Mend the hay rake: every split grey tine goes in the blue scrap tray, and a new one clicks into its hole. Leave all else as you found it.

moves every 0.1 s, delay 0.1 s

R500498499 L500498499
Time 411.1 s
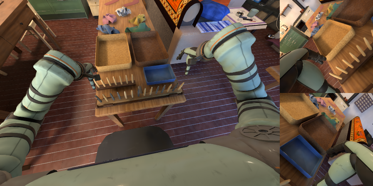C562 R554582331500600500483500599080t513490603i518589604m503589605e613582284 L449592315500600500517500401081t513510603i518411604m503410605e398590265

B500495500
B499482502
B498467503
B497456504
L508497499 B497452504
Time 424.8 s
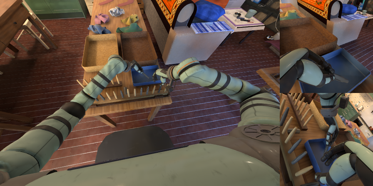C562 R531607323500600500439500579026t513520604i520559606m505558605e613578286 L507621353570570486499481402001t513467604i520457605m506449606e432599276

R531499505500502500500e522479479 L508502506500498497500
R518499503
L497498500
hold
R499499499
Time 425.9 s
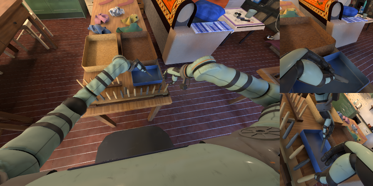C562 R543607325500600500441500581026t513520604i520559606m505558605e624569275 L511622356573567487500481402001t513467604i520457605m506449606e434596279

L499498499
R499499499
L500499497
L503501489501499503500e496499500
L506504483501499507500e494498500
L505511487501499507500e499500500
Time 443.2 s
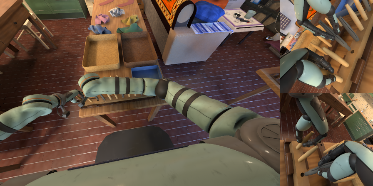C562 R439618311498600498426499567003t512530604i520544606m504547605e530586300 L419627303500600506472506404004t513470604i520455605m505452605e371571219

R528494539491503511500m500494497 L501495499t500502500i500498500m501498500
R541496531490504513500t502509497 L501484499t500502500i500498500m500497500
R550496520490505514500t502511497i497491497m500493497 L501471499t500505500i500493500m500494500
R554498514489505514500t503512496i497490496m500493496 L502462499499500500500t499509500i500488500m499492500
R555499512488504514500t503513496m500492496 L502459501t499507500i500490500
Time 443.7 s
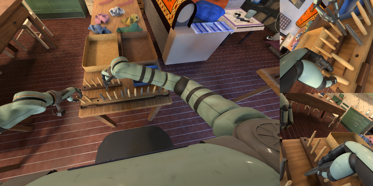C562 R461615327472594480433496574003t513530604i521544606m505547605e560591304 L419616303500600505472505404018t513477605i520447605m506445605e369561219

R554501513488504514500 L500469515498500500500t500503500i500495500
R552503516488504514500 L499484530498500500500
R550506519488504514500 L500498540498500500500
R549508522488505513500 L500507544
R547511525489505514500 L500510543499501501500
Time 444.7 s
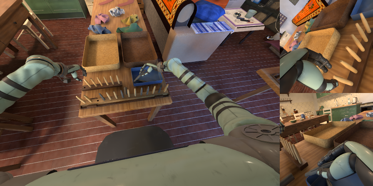C562 R511625352427552456448499585002t513529605i521543606m505546605e591598288 L417615334500600500471500404026t513480605i520442605m506441605e376572247

R516506510496502506500
R505501502
Rt502512496i497492497m500494497
Rt502510497i497493498m500495498
hold
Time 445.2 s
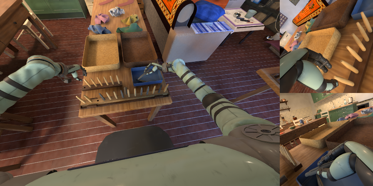C562 R515627355424547455449500586003t513529605i521544606m505546605e590599289 L417615334500600500471500404026t513480605i520442605m506441605e376572247

hold
R500499499t502510497
R499499499
hold
hold
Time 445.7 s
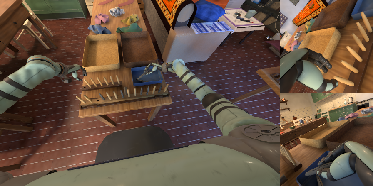C562 R514627355424547455449500586004t513529605i520544606m505546605e589599289 L417615334500600500471500404026t513480605i520442605m506441605e376572247

hold
R501506500500502500500 L499510499
R501514501499503500500 L499522499
R500517500 L500528499
R500515499 L500528499500499500500
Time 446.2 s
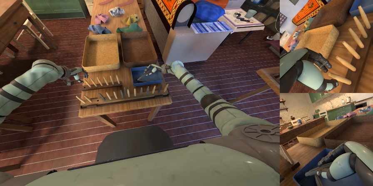C562 R514632356423546457451500587004t513528605i520543606m505546605e587601288 L417623334500600500471500404026t513480605i520442605m506441605e378576246

R500511499t501513496m499494497 L500521499
R500508499t501514495i498493497 L501512499500500500500
R500503498501501499500m500494496 L500505499
L500501499
R501499499500500500500i498492497
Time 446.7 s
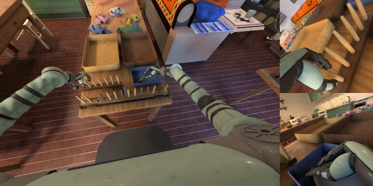C562 R514636356423547458452500588003t513529605i520544606m505547605e586602287 L417630334500600500472500404026t513480605i520442605m506441605e379580246

hold
hold
Rt501508498i499495498m499495498 Lt500497500i500502500m500502500
Rt500503499i499498499m500498499 Lt500494500i500504500m500504500
Rt500499500i500501500m500501500 Lm500504500
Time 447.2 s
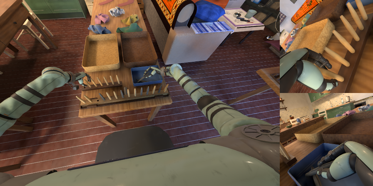C562 R514637356423547457452500588004t513529605i521544606m505547605e585602288 L417630334500600500472500404022t513477605i520443605m506443605e379580246

Rt500499500i500502500m500502500 Lt500495500i500504500m500504500
Rt500499500i500502500m500502500 Lt500495500i500504500m500504500
Rt500498500i500503500m500502500 Lt500495500i500504500m500504500
Rt500495500i499507500m500506500 Lt499495500i500504500m500505500
Rt500491500i500514500m500510500 Lt499495500i500504500m500505500
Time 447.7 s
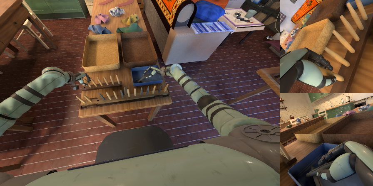C562 R514637356423547457452500588012t513525605i521548606m505551605e585602288 L417630334500600500472500404009t513470605i520449605m506449605e379580246

Rt500494500i499511500m500507500 Lt499500500i500505500m499500500
Lt500497499i500501500m500501500
Rm500501500 Lt501491497i499502499m500504498
Lt502486495i499503498m500506497
R500495499 L501496499i499504498
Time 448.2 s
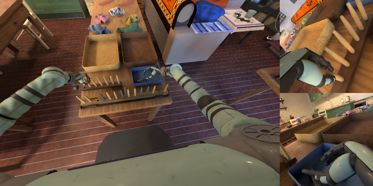C562 R514637356423547457452500588027t513519605i520559606m505559605e585602288 L417630334500600500472500404005t513469604i520451605m506450605e379580246

R498482498503499496500 L501485498i499505498
R494470494507497491500 L501473496t501489497m499506498e495491499
R484469486509496489500 L507471483501501500500
R473474478510496487500 L515475470501501499500t501489496m500507497
R468478473510496486500 L526483467501501499500t501487495i499506498m500508497
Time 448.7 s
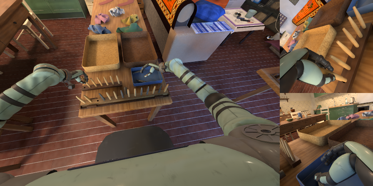C562 R507625350434564461448498585027t513519605i520559606m505559605e593596289 L420619328500600501471501404004t513468605i520451605m505450605e375575241

R466481472510495487500 L535492468501501499500t501486494i499507497m500508496
R465483472510495487500 L535497470501501499500t501485494m499509496
R465482472510495486500 L530500471501501499500i498507498
R465482471510496486500e477495517 L519500473501501499500
R464483471511496486500 L510500475
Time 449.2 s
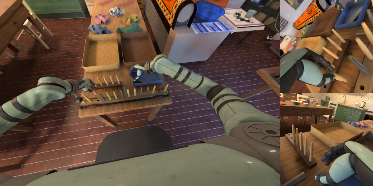C562 R489617335457586471440496580027t513519605i520559606m505559605e588590298 L436618312501600504470504405004t513467604i520451605m505451605e375577236

R463483470511495486500 L505500480500501500500
R464484471510495486500 L502500487t500488496i499506498m500507497
R464487472510496486500 L501499494t500490496i499505498
R465491472510496487500 L501499498m500506497
R467495473509496488500
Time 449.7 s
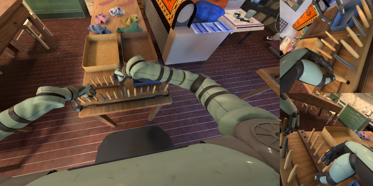C562 R470610320483598488433497574027t513519605i520559606m505559605e566585308 L438618306501600504469504405004t513468604i520452605m505451605e375577233

R470498474509496488500 Li499504499
R475500477508497490500
R480500481506497492500
R489499489503498495500
R498499496
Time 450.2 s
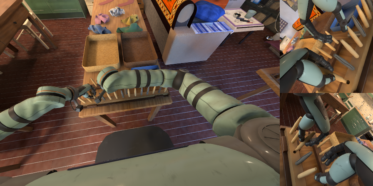C562 R458611310500600500428500570027t513519605i520559606m505559605e548582309 L438618306501600504469504405004t513468604i520451605m505451605e375577233

hold
hold
hold
hold
L501505497501500500500t499490497i499505498
L501511496502500499500
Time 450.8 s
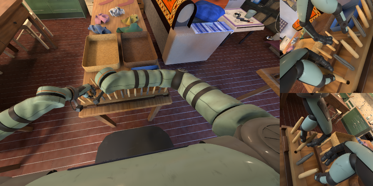C562 R458611310500600500428500570027t513519605i520559606m505559605e546582309 L438619306501600504469504405004t513468604i520451605m505451605e375578232

L501509497
L501504499
hold
L501499500
hold
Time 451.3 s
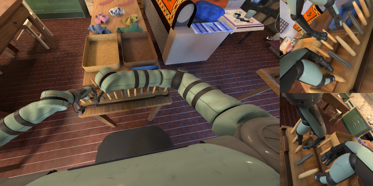C562 R458611310500600500428500570027t513519605i520559606m505559605e546582309 L438623306502600506469506405004t512468605i520452605m505451605e376580230

hold
L501503499
L501509499
L501511499
L501509499
L501505499
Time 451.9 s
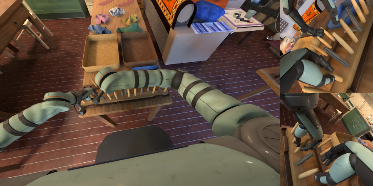C562 R458611310500600500428500570027t513519605i520559606m505559605e546582309 L438627306503600506469506405004t512468605i520452605m505451605e377583229

L501503499t501488496
L501499499t502486495i499505498m500508497
L501495499t502485495i499506498
L501495499m500509496
L501495499
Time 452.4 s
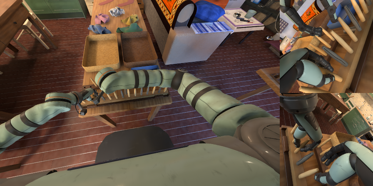C562 R458611310500600500428501570027t513519605i520559606m505559605e546582309 L438627305502600505469506405004t512468605i520452605m505450605e377582229

L501496499t501486494
hold
hold
Lt501489496i499505498m500507497
L501498499t500496499i500502499m500502499
L501499499t500501500i500499500m500499500
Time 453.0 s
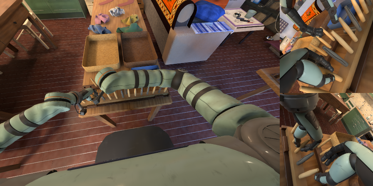C562 R458611310500600500428500570027t513519605i520559606m505559605e546582309 L438626305502600506469506405004t512468604i520452605m505450605e377582229

L501497499t500501500i500498500m500499500
L501486499t500501500i500498500m500498500
R501498502 L501474499499500501500t500502500i500498500m500498500
R499499514 L500465499t500507500i500494500m500495500
R495500523 L496463499498499501500t500510500i500492500m500492500
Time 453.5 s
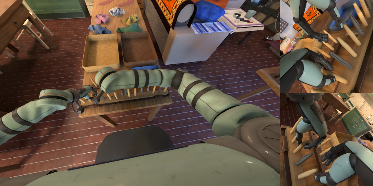C562 R458611311500600500428500570027t513519605i520559606m505559605e546581309 L438619306502600505469505405010t512471605i520449605m505447606e375579231

R486501509500499501500 L483476499497499501500m500495500
R478502489 L472494498
R480509479501499500500 L478512497498499500500t501502500
R487518479501499500500 L490523497
R495525487 L499526499
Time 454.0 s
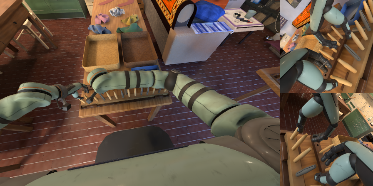C562 R448616309501600500427500569027t513519605i520559606m505559605e539583306 L428617305501600501471501404026t513480605i520441605m505441606e371569228

R501527495 L502524500499500501500
R502521499 L502518500
R501513499 L501511499
R501505498 L501505498
R501500498
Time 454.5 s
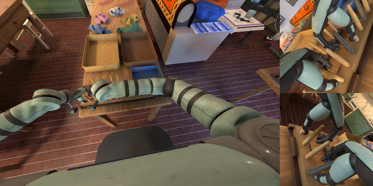C562 R448626308500600500427500569027t513519605i520559606m505559605e539587303 L428626304500600500471500404026t513480605i520441605m505441606e373575226

L501498499
hold
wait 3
R502498499 L502498500
hold
hold
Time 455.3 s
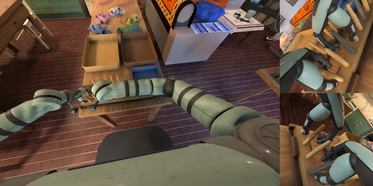C562 R448626308500600500427500569027t513519605i520559606m505559605e539588303 L428626305500600500471500404026t513480605i520441605m505441606e373575227

hold
Rt500507499i500493499m500495500 Lt500494500i500504501m500506500
hold
Rt500506500i500494500m500495500 Lt500494500i499505500m500506500
Rt500503500i500495500m500495500 Lt500495500i499507500m500506500
Rt500503500i500495500m500495500 Lt500495500i500507500m500506500
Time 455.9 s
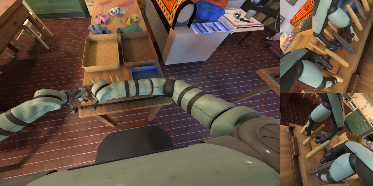C562 R448626308500600500427500569015t513526604i520552605m505553605e539588303 L428626305500600500471500404014t513474605i520446606m505447606e373575227

Rt500504500i500494500m500495500 Lt500495500i500507500m500506500
Rt500504500i500495500m500495500 Lt500500499i500507499m500506499
Rt500504500i500500499m500495500 Lt500497499m500502499
Rt500504499i499496499m500498499 Lt500489496i499504498m500504497
Rt501512496i499493497m499495497 Lt501480493i498506497m500507496
Rt501514494i498491497m499494496 Lt502476491i498508496m499510495
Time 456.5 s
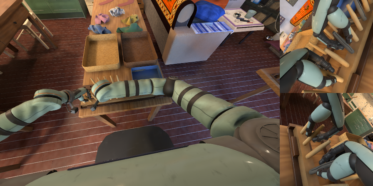C562 R448626308500600500427500569006t513529605i520548606m506548606e539588303 L428626305500600500471500404005t513471605i520454605m505453605e373575227

Lt502478491i498509496
R501499499t502514495i498490497m500493497 L501499499
R501502499t502515495i498489496 L500502499
Rm500492497 L500503499
R501499499t502518493i497489495m500492496 L500503500
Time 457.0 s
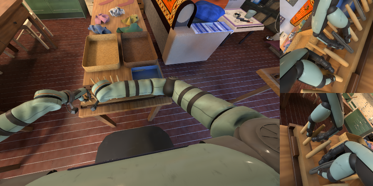C562 R448627308500600500427500569004t512530604i520547606m505547605e539588303 L428627305501600500471500404002t513469604i520455605m504453605e373575227

R500496500t503520492i497488495m499491495
R500494499 L500502500500499501500
R500492499 L500502500t502481492i498507497m501511494
R500490499t503519492i497487495 L500502500500500500500
R501488499
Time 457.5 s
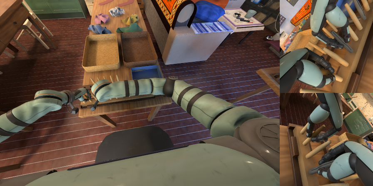C562 R448626308500600500427500569003t512531604i520547606m504547605e539587303 L428627305500600500471500404002t513468604i520456605m504452605e373576226

R501488499 L501502498
R501490500
R501489500
R501491500 L501502500
hold
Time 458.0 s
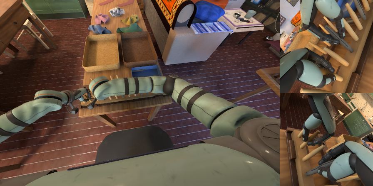C562 R448620308500600500427500569002t513532604i520547606m504547605e538585305 L428627305500600501471501404002t514469604i521455605m505452605e373576227

hold
hold
Rt502517493i497486494m501490495
hold
hold
R501499500
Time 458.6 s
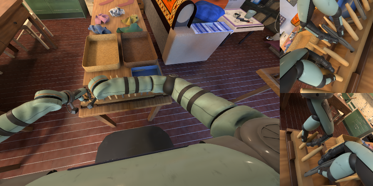C562 R448620309500600500427500569001t513532604i522545605m505547605e538585305 L428627305500600501471501404002t514469604i521455605m505452605e373576227

hold
hold
R504493512498500503500t502516494m499491496 L501501499t500486495i498506498m499509496
R509487526496501506500t502514494i495489495m499492496 L501500499t500495499i499502500m500503499
R518488536494503509500t502513495 L501498500t500501500i500499500m500499500
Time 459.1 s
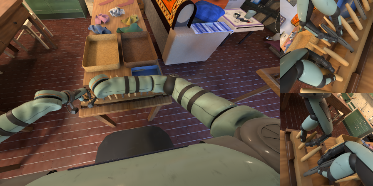C562 R448619311498600499427500569001t513532604i523545605m505547605e540585305 L428627305500600501471501404002t514468604i521455605m505452606e373576227

R527493540492504511500i495490496 L501495500t500501500
R537496531490504513500t502512495i496491496e549504503 L501484500t500502500i500498500m500498500
R545497520490505514500t502512496m500493497 L501471499t500502499i500498499m500498499
R550497514490505514500t502511496 L501462498t500505500i500493500m500495500e494479505
R551499512489505514500 L501460501t500509500i500489500m500492500
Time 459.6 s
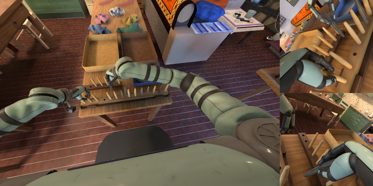C562 R466616328474595482434496575002t513532604i521545605m504547605e569587306 L428618304500600500471500404009t514472604i521452605m505449605e371569227

R549501514489505514500i497491496 L500470515t499507500
R546504517489504514500 L500484530i499495500
R543507521489504514500 L500498540500501500500
R542509524489505515500 L500507544
R540511526489505515500 L500510543
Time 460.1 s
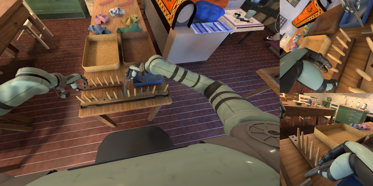C562 R491617338448579467442496581002t513531604i521545605m504547605e593589296 L427609319500600500470500405025t513480604i520442605m505442605e374570242

R538513528489505514500e509510486 L500510540
R537514530489505514500e498516488 L500509530
R534515530490504514500 L499507520
R529514526491504512500 L499504509
R523511520493503510500 L500501502
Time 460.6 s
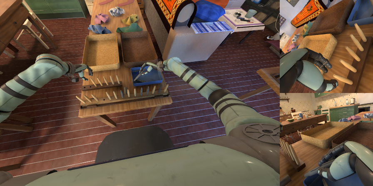C562 R508624352429557459449498586002t513531604i520545605m504547605e594594291 L427614335500600500470500405025t513480604i520442605m505442605e379575251

R513505510496502506500
hold
hold
hold
hold
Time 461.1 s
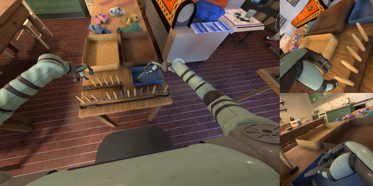C562 R514627358422546458452500588002t513531604i520545605m504547605e590596291 L427614336500600500470500405025t513480604i520442605m505442605e380576252

hold
hold
R499498499 L499499499
hold
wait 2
R500507499 L501510499
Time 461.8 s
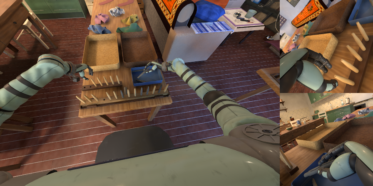C562 R514627358422547458452500588002t513531604i520545605m504547605e590596291 L427615336500600500470500405025t513480604i520442605m505442605e380576251

R500515499 L502522499
R500516499 L501527499
R500515499 L500527498
R501512499 L501521498
R501508499 L501513499
